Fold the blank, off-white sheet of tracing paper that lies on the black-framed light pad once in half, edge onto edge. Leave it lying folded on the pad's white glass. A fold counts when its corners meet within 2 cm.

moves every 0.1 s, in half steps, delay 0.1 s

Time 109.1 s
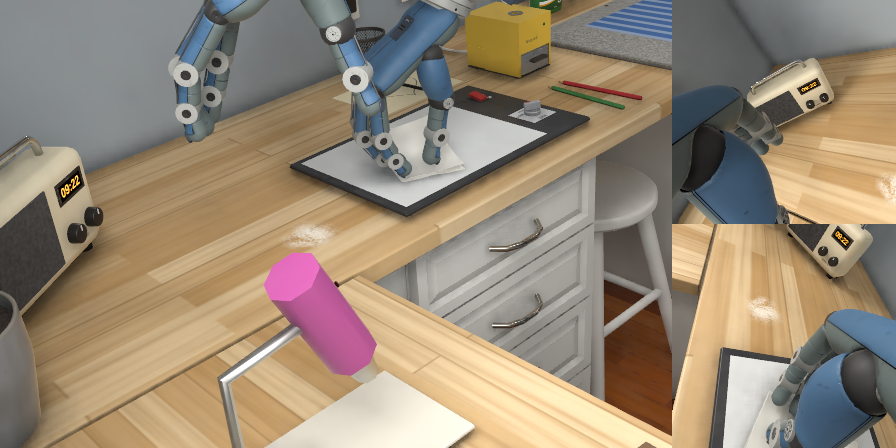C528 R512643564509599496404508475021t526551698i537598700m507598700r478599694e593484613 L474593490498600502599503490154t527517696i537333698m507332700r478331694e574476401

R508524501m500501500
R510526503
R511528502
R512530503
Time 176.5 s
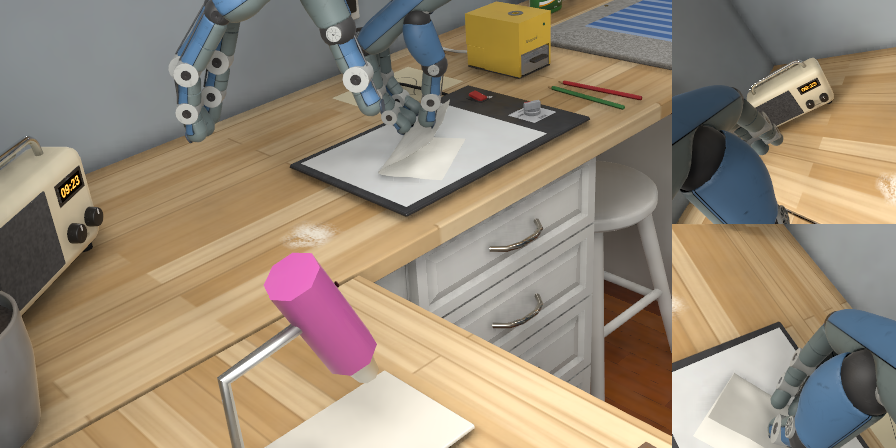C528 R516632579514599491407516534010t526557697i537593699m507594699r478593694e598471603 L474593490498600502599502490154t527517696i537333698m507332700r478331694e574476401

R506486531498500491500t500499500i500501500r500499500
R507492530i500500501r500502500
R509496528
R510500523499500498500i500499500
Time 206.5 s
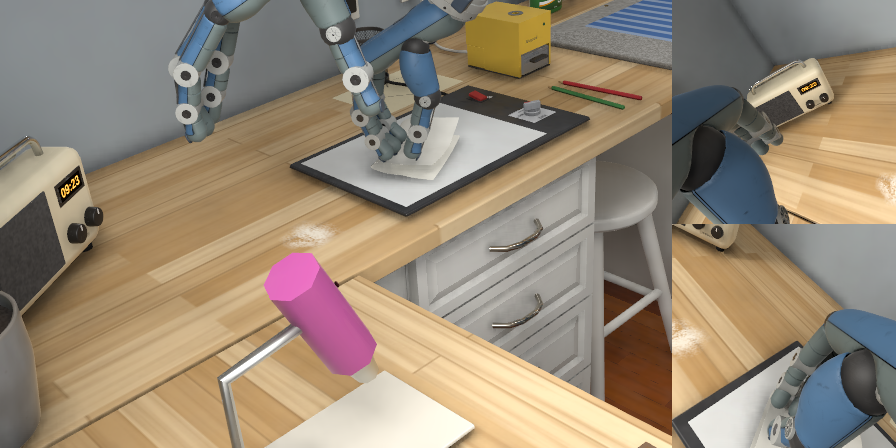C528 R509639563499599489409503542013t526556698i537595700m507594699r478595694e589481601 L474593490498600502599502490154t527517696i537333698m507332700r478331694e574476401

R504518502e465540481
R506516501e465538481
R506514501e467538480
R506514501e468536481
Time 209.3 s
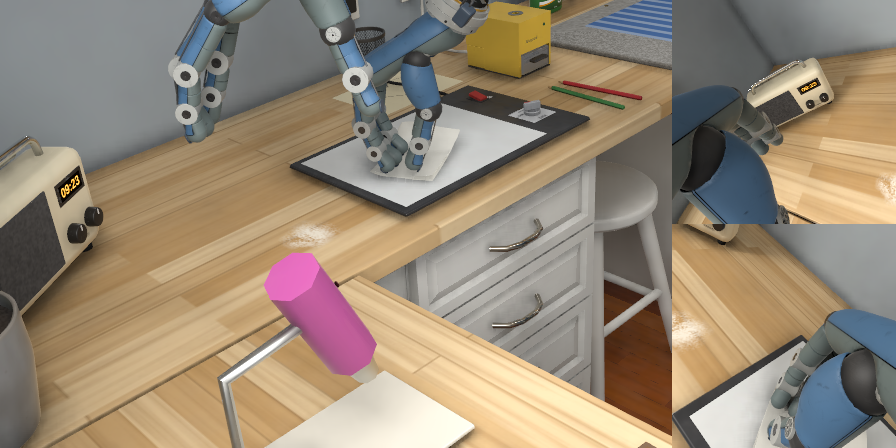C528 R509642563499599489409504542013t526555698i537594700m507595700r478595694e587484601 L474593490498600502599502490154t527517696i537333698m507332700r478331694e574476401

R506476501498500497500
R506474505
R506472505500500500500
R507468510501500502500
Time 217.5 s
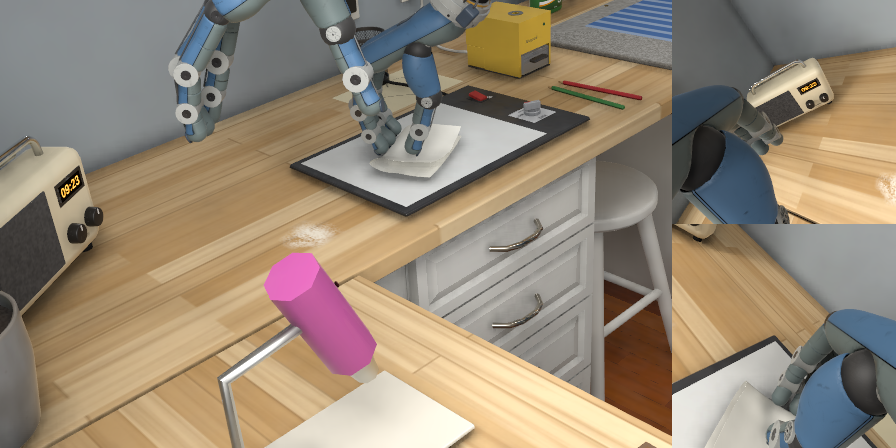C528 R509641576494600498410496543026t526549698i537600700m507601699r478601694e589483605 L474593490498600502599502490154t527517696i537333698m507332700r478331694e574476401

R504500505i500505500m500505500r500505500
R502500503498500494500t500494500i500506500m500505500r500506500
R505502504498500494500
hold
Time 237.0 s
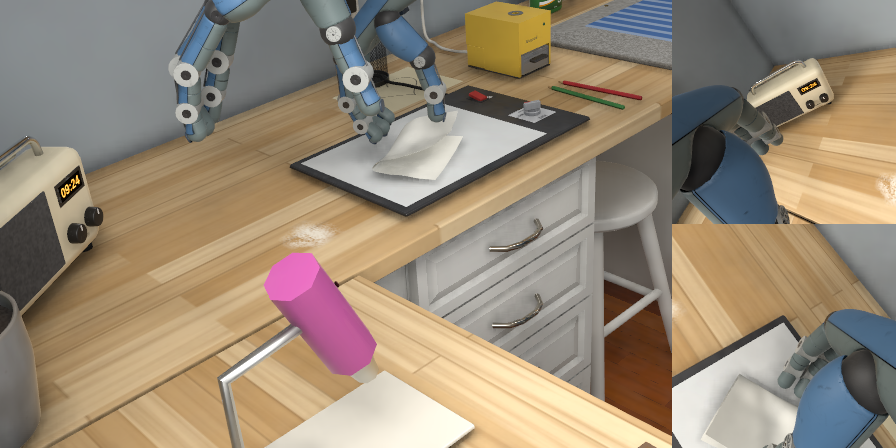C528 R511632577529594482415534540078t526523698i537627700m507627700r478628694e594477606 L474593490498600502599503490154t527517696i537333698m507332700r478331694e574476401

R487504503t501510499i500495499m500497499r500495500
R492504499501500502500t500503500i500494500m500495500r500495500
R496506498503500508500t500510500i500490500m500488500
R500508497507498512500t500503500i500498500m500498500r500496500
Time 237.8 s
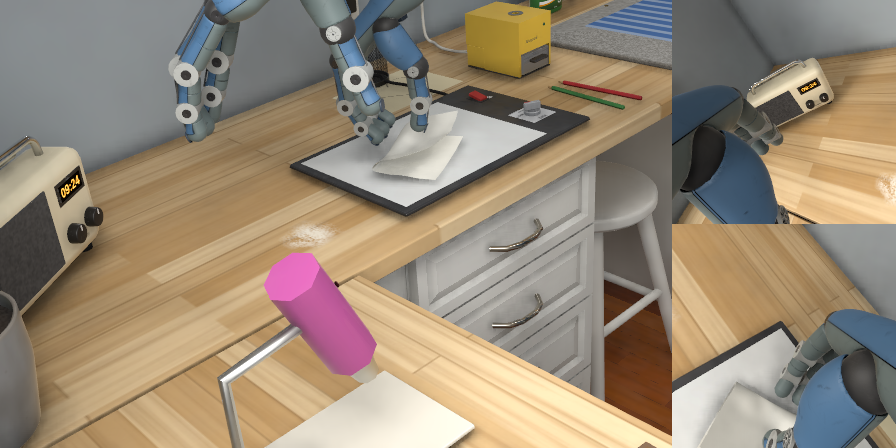C528 R509636578520597485412524541048t527538697i537611699m507613699r478613694e592474595 L474593490498600502599502490154t526517696i537333698m507332700r478331694e574476401

R520522500513500520500i500498500m500497500e457530440
R518522501513502520500t500502500m500497500r500498500e458538454
R513520497511502522500t500504500i500498500m500499500e461546485
R512516496510502523500t501512498i500494499m500497499r500495500e461552505
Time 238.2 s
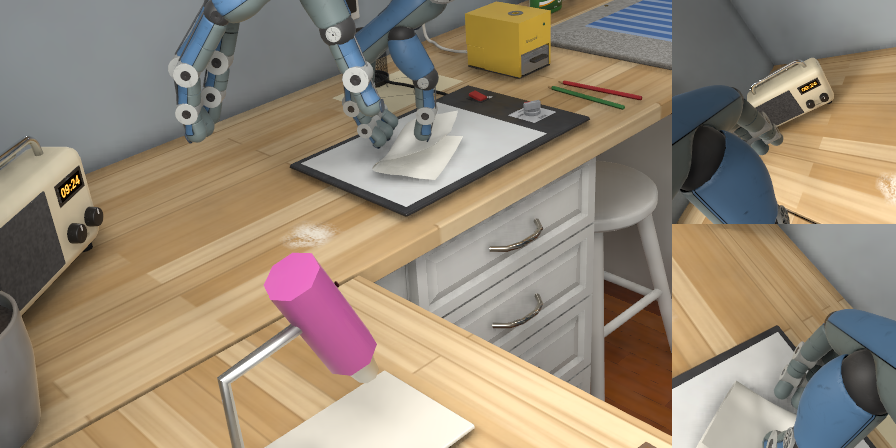C528 R509638577508599492410511542044t527540698i537609699m507610699r478610694e591473590 L474593490498600502599502490154t527517696i537333698m507332700r478331694e574476401

R513516497510500520500t500501500i500499500m500499500r500497500
R514518499509500518500t500506499i500496500m500497500r500495500
R513518500508500517500t499494501i500503501m500501501r500503500
R513516500507500515500
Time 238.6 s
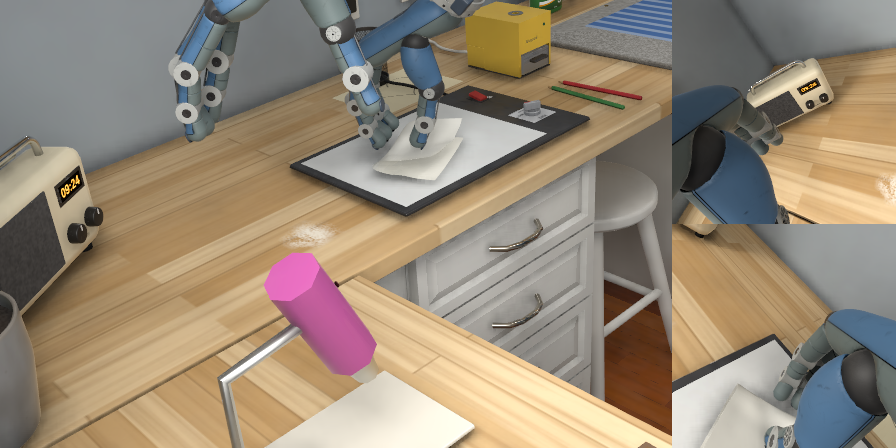C528 R509640577496600497409497542035t527546697i537606699m507608699r478606694e590477596 L474593491498600502599503490154t527517696i537333698m507332700r478331694e574476401

R513516500507500512500
R510512500507500512500
hold
hold
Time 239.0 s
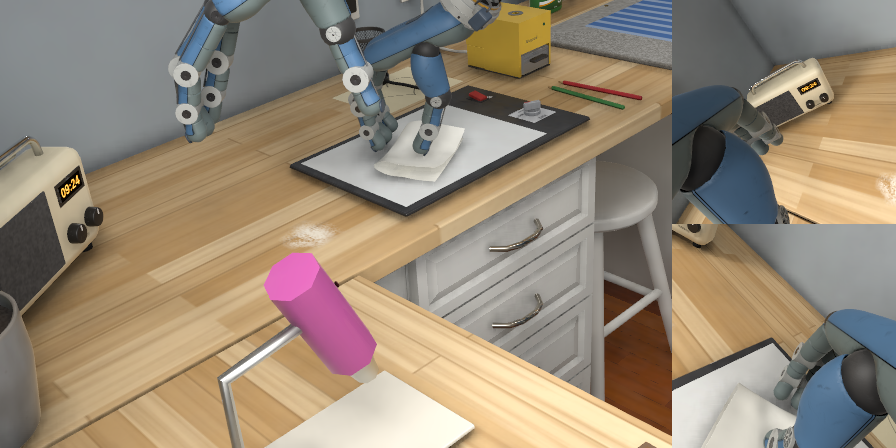C528 R510641577488599500410489542042t526541698i537608700m507609700r478610694e588481598 L474593490498600502599502490154t527517696i537333698m507332700r478331694e574476401

hold
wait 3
R504502502
R507504502
R508504504
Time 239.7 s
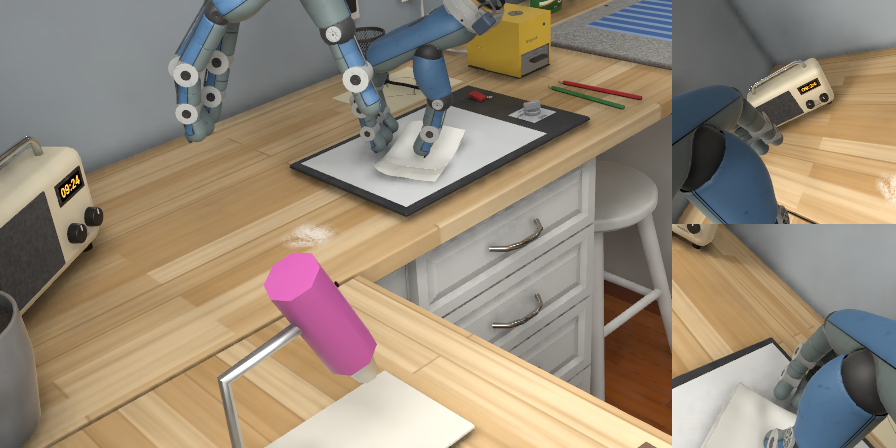C528 R510641577488599500410489542042t526541698i537608700m507609700r478610694e587481598 L474593490498600502599502490154t527517696i537333698m507332700r478331694e574476401

hold
hold
R504502502
hold
hold
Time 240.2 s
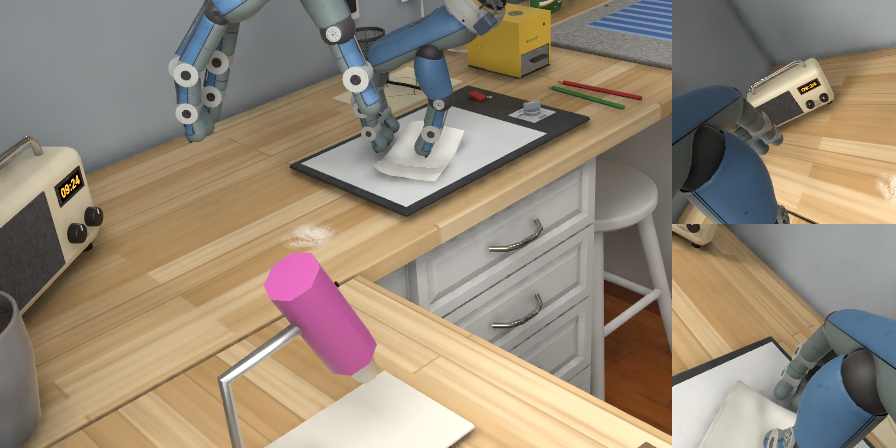C528 R510642577488599500410489542042t526541698i537608700m507609700r478610694e587481599 L474593490498600502599502490154t527517696i537333698m507332700r478331694e574476401

hold
R503506500
R503512500
R503518500
R503520500
R504520502
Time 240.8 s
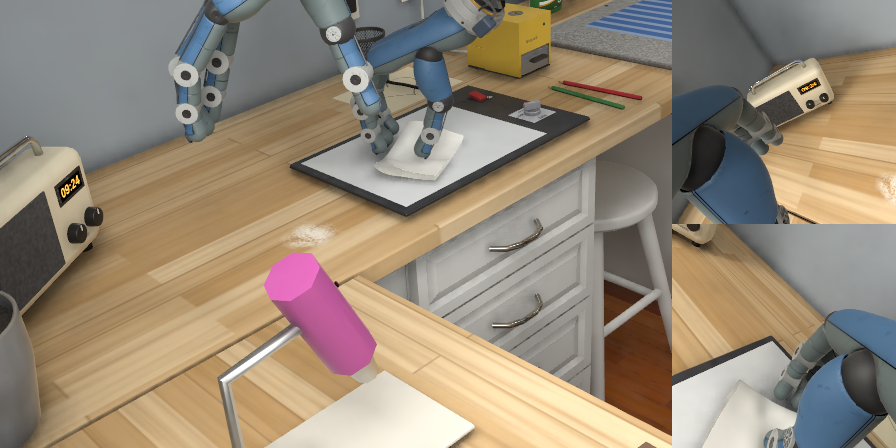C528 R510643577488599500410489542042t526541698i537608700m507609700r478610694e587482599 L474593490498600502599503490154t527517696i537333698m507332700r478331694e574476401

R504518502
R504514502t501499501
R504510502
hold
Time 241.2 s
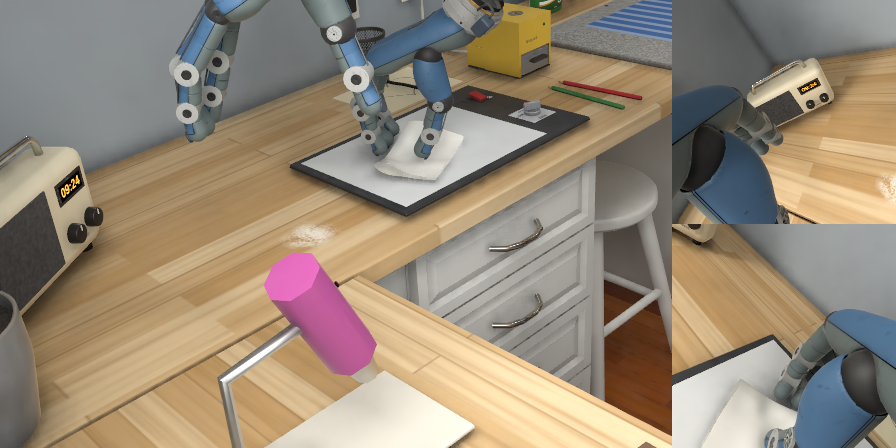C528 R510643577489599500410490542041t526542697i537608700m507609700r478610694e587482599 L475593490498600502599503490154t527517696i537333698m507332700r478331694e574476401

R506510501t501498501
hold
Rt501498501
hold
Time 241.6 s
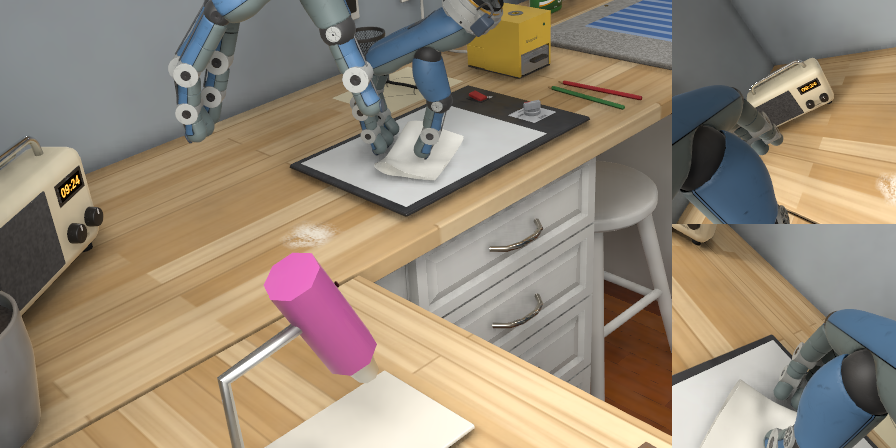C528 R510643577489599500410490542041t526542698i537608700m507609700r478610694e587482599 L474593490498600502599502490154t527517696i537333698m507332700r478331694e574476401

hold
Rm500499500r500499500
R506510501t501498501
R504510499t501500500i500499500m500498500r500498500
hold
R503508500t500503500i500498500r500494500
R502508499t501506499i500497499m500499499
Rt501510498i500495499m500498499
R500510500t502516496i500492498m500496498r500498500
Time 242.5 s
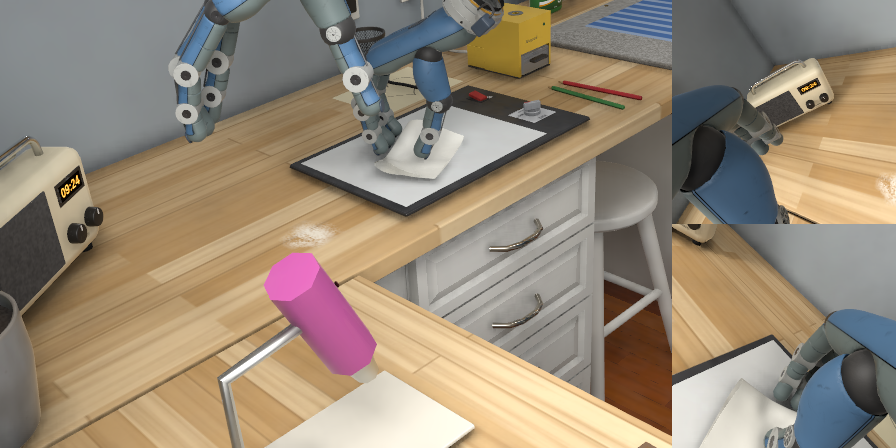C528 R510643577489599500410490542038t526543698i537606700m507607700r478604694e587482599 L474593490498600502599502490154t527517696i537333698m507332700r478331694e574476401

Rt502518496i500492498m500495499
R500504500501502502500r500498500
R500506500t501509498i500496499
R500506500500502500500t500502500m500498500r500497500
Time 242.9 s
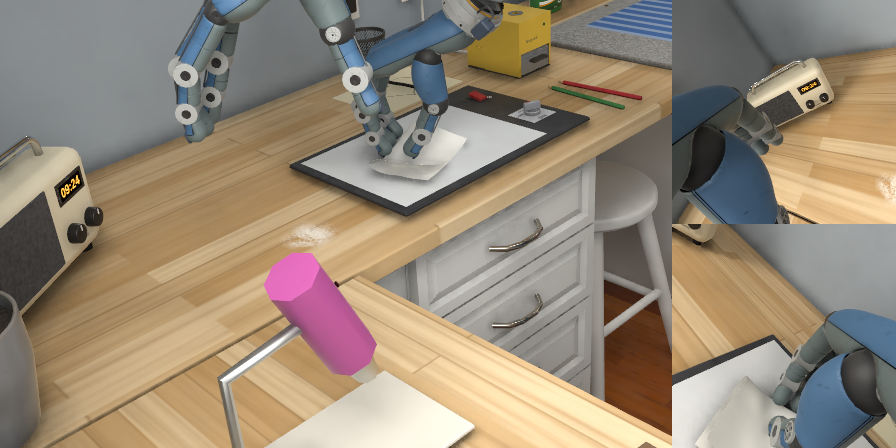C528 R510644577489599500410490542015t528559694i537598697m507602698r478602694e586483599 L474593490498600502599502490154t527517696i537333698m507332700r478331694e574476401

Rt499498501i500500501
R501508502499500498500t499495502i500502502m500499501r500498500
R501512502t499494502i500502501m500500501
R501512502499500496500t499491503i500503501m500501501r500501500
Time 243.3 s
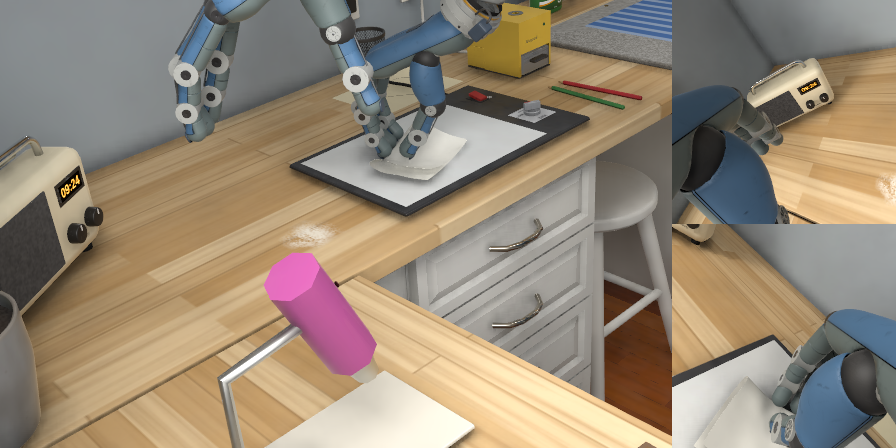C528 R509644577489599500410490542012t528561694i537597698m507601698r478599694e586483599 L474593490498600502599503490154t527517696i537333698m507332700r478331694e574476401

R502512503t499488503i500503501r500503500
R502510503499500496500t499487503i500504501r500504500
Rt499487504i500502501r500502500
R506510501499500496500t499486504
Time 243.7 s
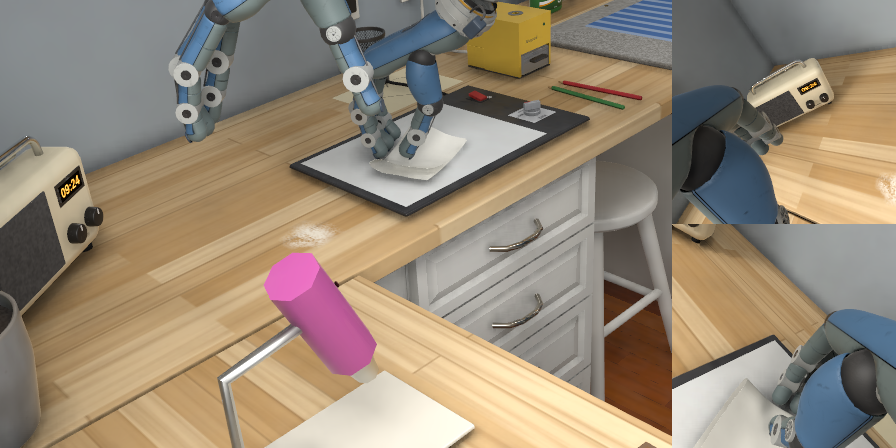C528 R508644577491600499410492542018t527558695i537602700m507602699r478602694e587483599 L474593490498600502599502490154t527517696i537333698m507332700r478331694e574476401

Rt499485504
Rt499483504
Rt499482504
Rt499482503
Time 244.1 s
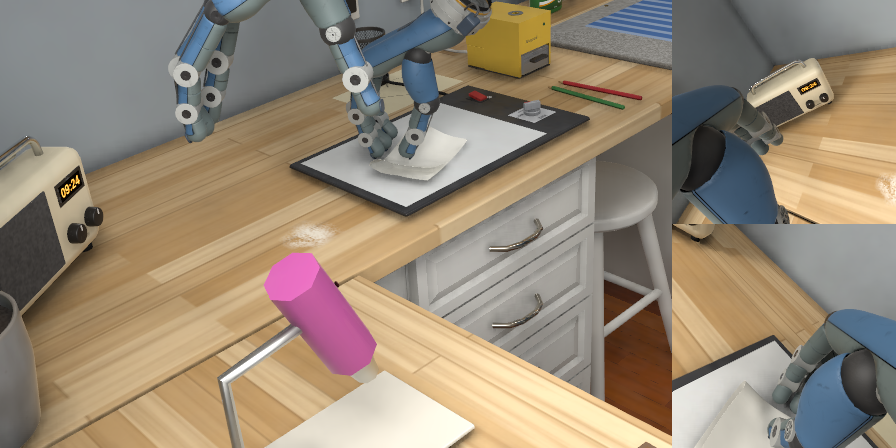C528 R507643577492600498410493542021t527555697i537602700m507602699r478602694e587482598 L474593490498600502599502490154t527517696i537333698m507332700r478331694e574476401

Rt499481503
Rt499482503
Rt499483503
Rt499483503r500501500
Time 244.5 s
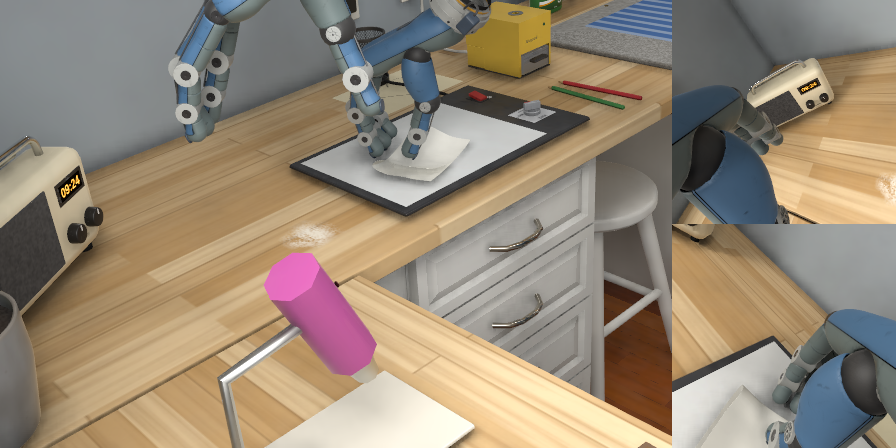C528 R507643577492600498410493542027t527549698i537602700m507602699r478602694e587482598 L474593490498600502599502490154t527517696i537333698m507332700r478331694e574476401

R512514499t499483502
R512512499
R512506499
R512500499
R510492500
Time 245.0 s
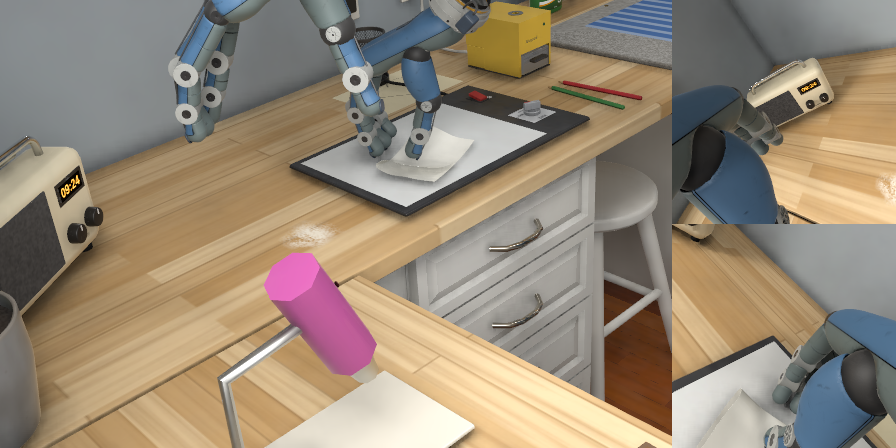C528 R508643577492600498410494542033t527543698i537602700m507602699r478603694e587482598 L474593490498600502599502490154t527517696i537333698m507332700r478331694e574476401

R508484501t499493501
R502474503t499499501
R501466504t500510499i500501500m500501501
R498464504502494499500t501512498m500501500
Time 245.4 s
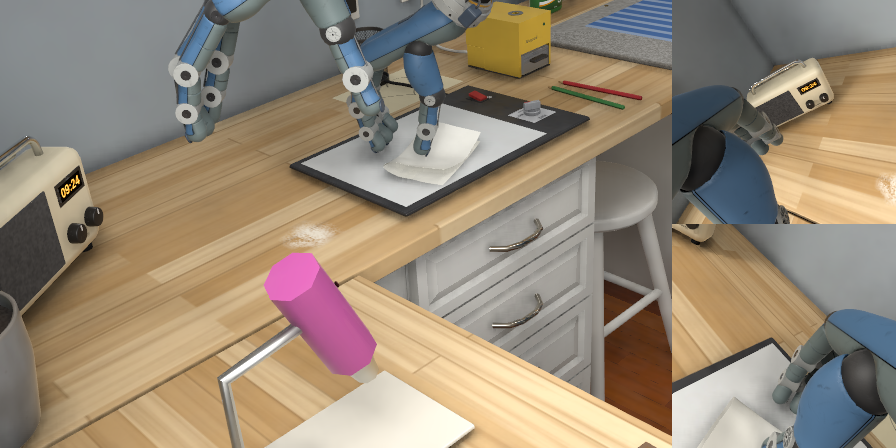C528 R508639577492600498410494542040t525536700i537602700m507602699r478603694e589479598 L474593490498600502599502490154t527517696i537333698m507332700r478331694e574476401

R499464506502488499500i500502500m500502500r500501500
R496462505502482499500e497498487
R498464507502478499500t500500499i500502500m500503500r500503500e497500492
R495464506502476499500t500499500m500502500e496502495
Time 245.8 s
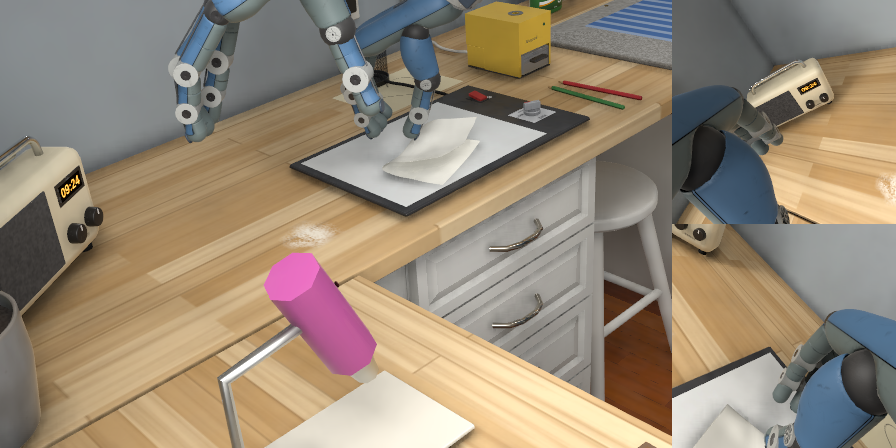C528 R507634578493600498407494536033t527545698i537604700m507604699r478604694e592475599 L474593490498600502599502490154t527517696i537333698m507332700r478331694e574476401

R495466506502472499500t500498500i500502499m500503500r500503500e496504501
R493468508502470499500e495508504
R492470509500466500500t500497500i500503500m500503500r500503500e492512506
R490472510500464500500e489516506
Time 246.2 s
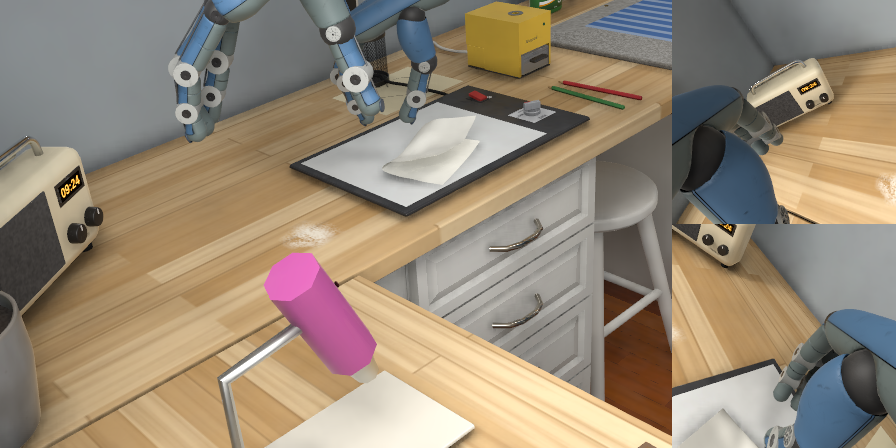C528 R505629579494600498402494521037t526544698i537606699m507607699r478607694e597472603 L474593490498600502599502490154t527517696i537333698m507332700r478331694e574476401

R490474510500464500500t500496500i500504500m500503500r500503500e487522513
R490480510502462499500e483532521
R489484508502460499500t500497500i500504500m500503500r500503500e479540529
R487488510502458499500t500498500e475546529
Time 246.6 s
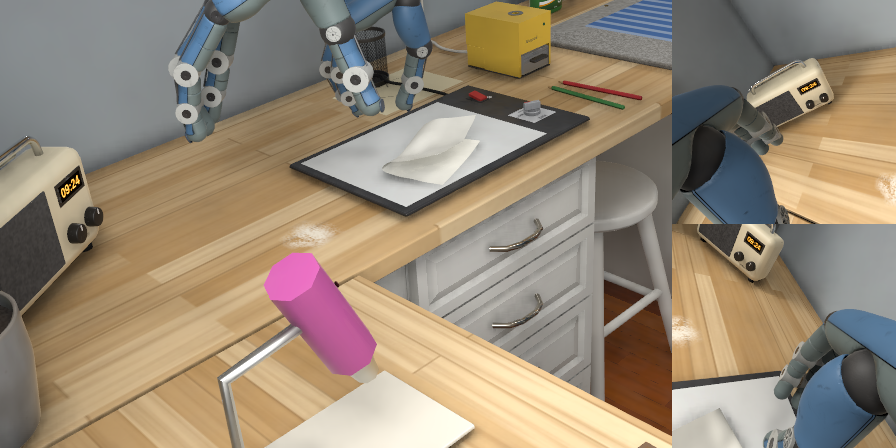C528 R502625580495600497400495500044t526540698i537610699m507610699r478610694e602470609 L474593490498600502599503490154t527517696i537333698m507332700r478331694e574476401

R487492510500458500500t500496500i500503500m500504500r500504500e468550524
R487498510500458500500t500497500i500502500e462554516
R489502508500456500500t500496500i500504500m500504500r500504500
R489506508500456500500i500503500
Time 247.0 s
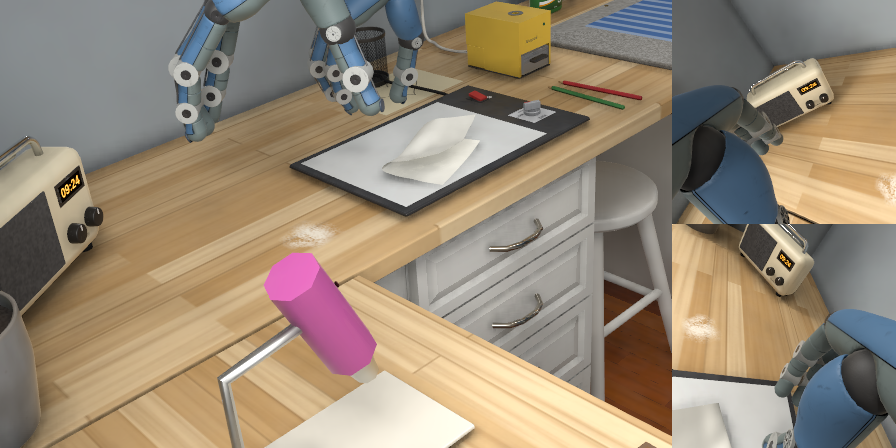C528 R499623582497600497403496476051t526536698i537613699m507614699r478614694e604473617 L474593491498600502599503490154t527517696i537333698m507332700r478331694e574476401

R489508508500456500500t500496500i500504500m500503500r500503500e441554482
R492512509500458500500e434554473
R492516509500458500500t501496500i500503500m500503500r500503500e427554460
R492518509500458500500e422556454
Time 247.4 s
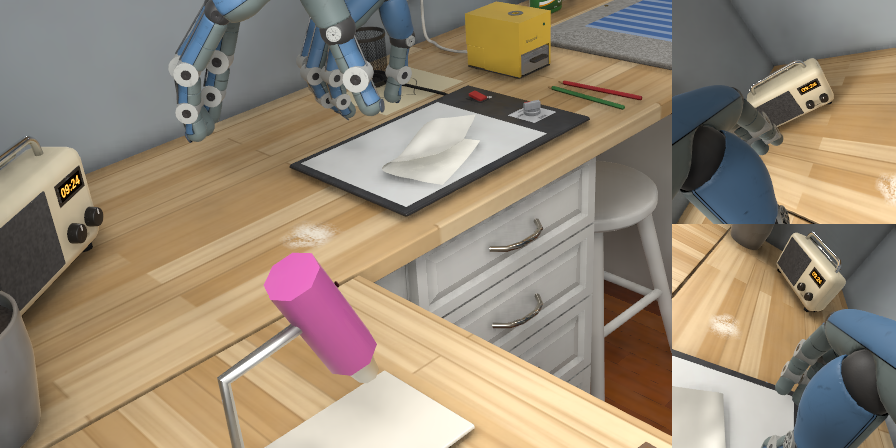C528 R496625583499600496413497451059t526532698i537618700m507617699r478618694e602478620 L474593491498600502599503490154t527517696i537333698m507332700r478331694e574476401

R493520508500458500500t500497500i500503500m500504500r500504500e416558446
R495522504502460499500e413560438
R496522505502462499500t500497500i500503500m500503500r500503500e413562435
R498522504502464499500e416568439
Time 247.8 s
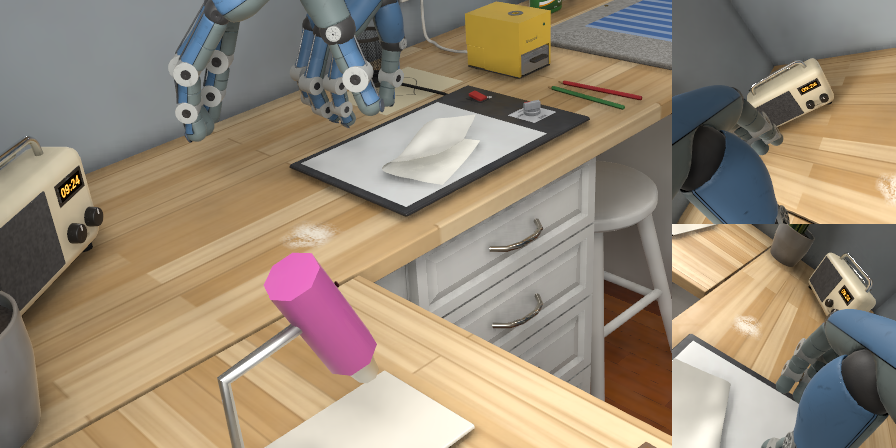C528 R494628584500600496427498431066t526529698i537621700m507621700r478622694e597481616 L474593491498600502599503490154t527517696i537333698m507332700r478331694e574476401

R498522504503466500500t500497500i500503500m500502500r500503500e418570442
R501520504503468500500e422574447
R501518502503470500500t500497500i500502500m500502500e423574445
R502516503502472499500m500502500e427576450
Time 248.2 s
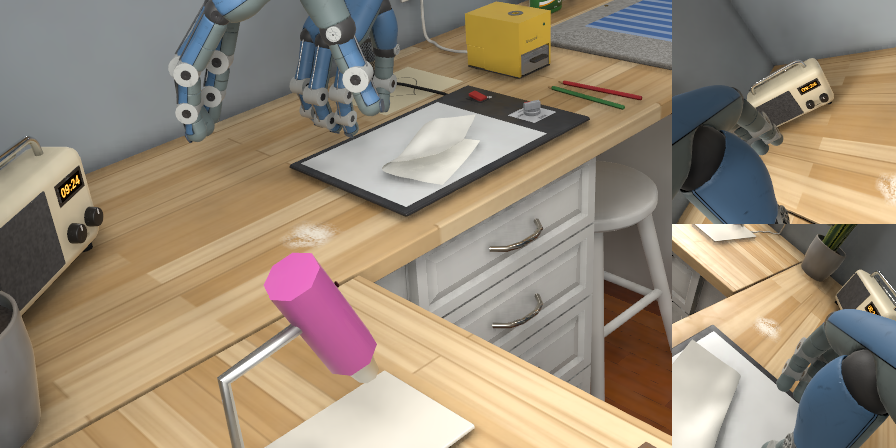C528 R493631584501600497442498419071t526527698i537623700m507623700r478625694e591485612 L474593491498600502599503490154t527517696i537333698m507332700r478331694e574476401

R501514502502476499500t500498500i500502500m500502500r500502500e430576455
R501510502502478499500e434574457
R501508502502482499500e440570458
Re445564461
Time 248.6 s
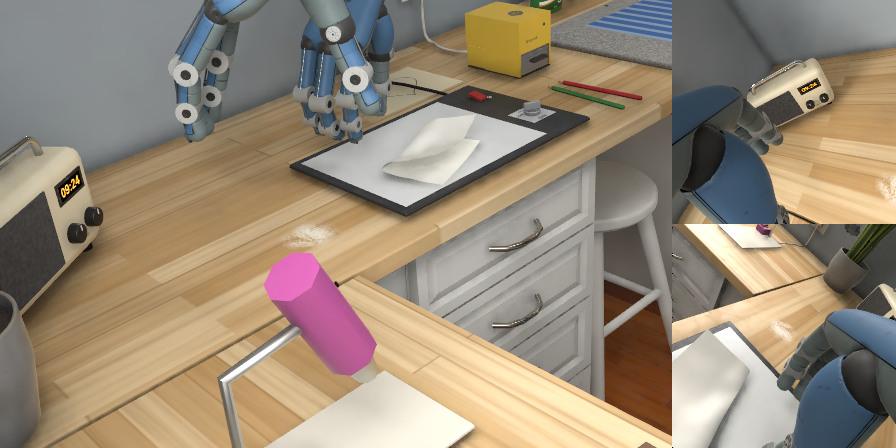C528 R493633584502600497453499412074t526525698i537625700m507625700r478626694e587488608 L474593491498600502599503490154t527517696i537333698m507332700r478331694e574476401

hold
hold
hold
hold
hold
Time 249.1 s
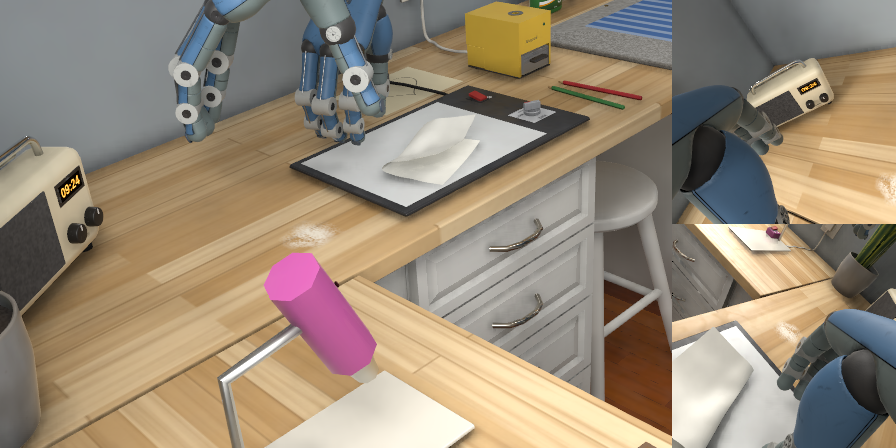C528 R493633584503600498455499411074t526525698i537625700m507625700r478626694e586488607 L474593491498600502599502490154t527517696i537333698m507332700r478331694e574476401

hold
R500498500
R499498498
hold
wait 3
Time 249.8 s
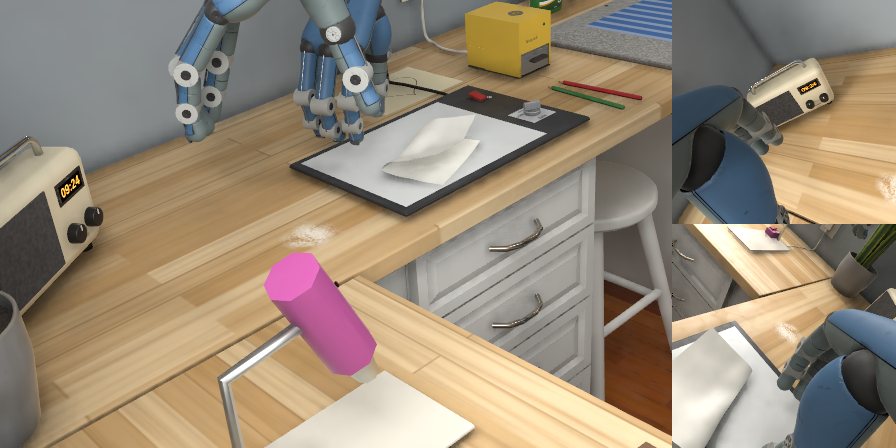C528 R492633583503600498455499411074t526525698i537625700m507625700r478626694e586488606 L474593491498600502599502490154t527517696i537333698m507332700r478331694e574476401

Lt508496502i500496499m500499500
Lt554463502i502480491m500487498r500495499
Lt591415483i506457475m500465492r498479493
Lt586373450i509446462m500443479r495460481
Lt527361426i508456464m501447474r493450469
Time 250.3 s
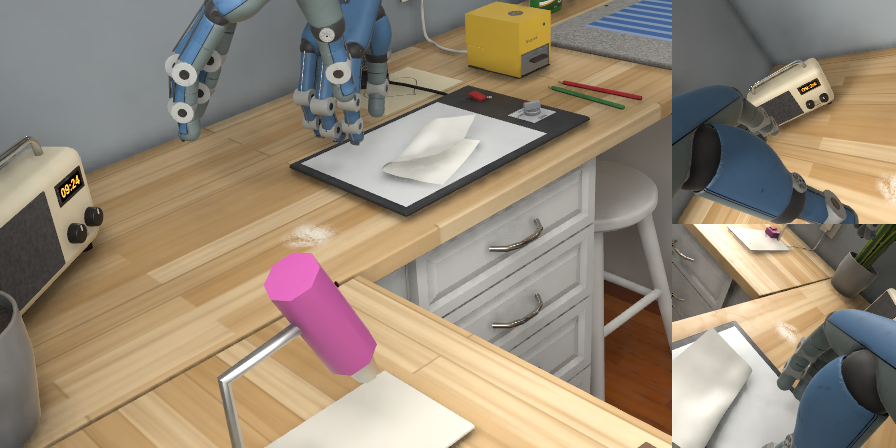C528 R492633583503600498455499411074t526525698i537625700m507625700r478626694e586488606 L474593491498600502599503490131t601464692i540306686m507308695r477318690e574476401

Lt480397439i505476477m501466479r494467478
Lt467445466i502490489m501480483r497484487
Lt484482487m500489489r498490490
Lt488492497i500495494r499492491
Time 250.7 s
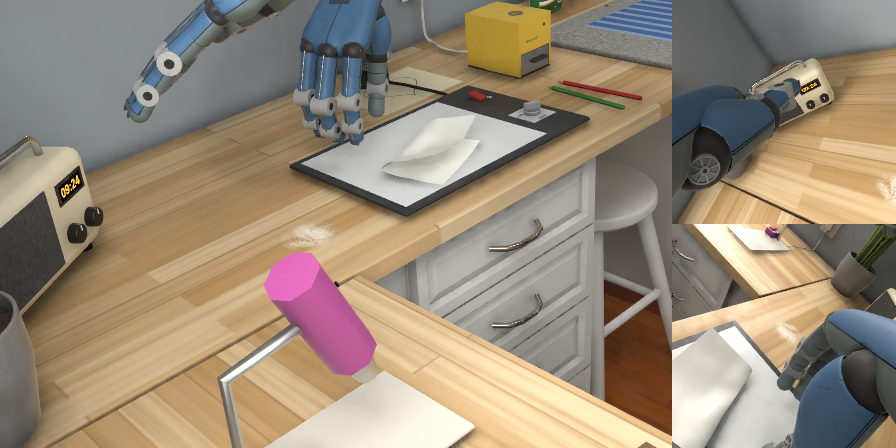C528 R492633583503600498455499411074t526525698i537625700m507625700r478626694e586488606 L474593491498600502599503490047t599339620i547275660m508258666r470275662e574476401

L510502497i500495494
L522504499500502500500t493497500i500494493
R504500502 L537508499501502502500t498499501
L550510500500504503500t500500499
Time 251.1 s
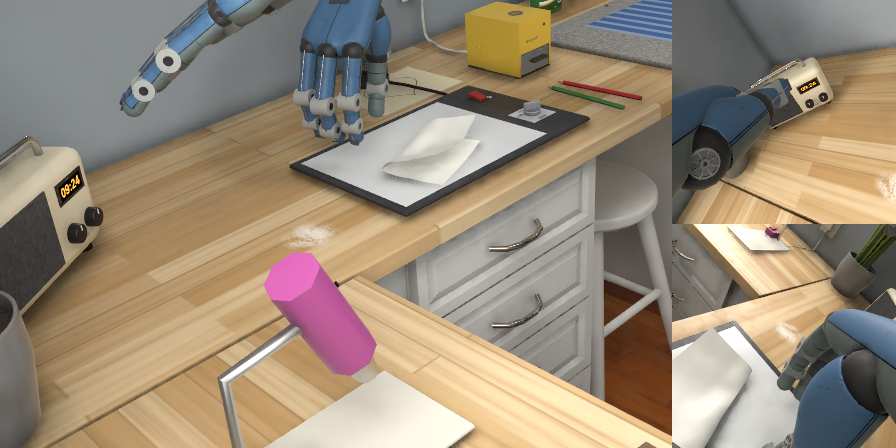C528 R492633583503600498455499411074t526525698i537625700m507625700r478626694e586488606 L476594491498600502599503489046t592335619i546271655m508256663r469269655e575476401

R506502501 L558512501500504503500i501498497
R506502501501502502500 L567514502500504503500
R504504499 L574516504500504503500
R504504499500504500500 L579518505500506503500
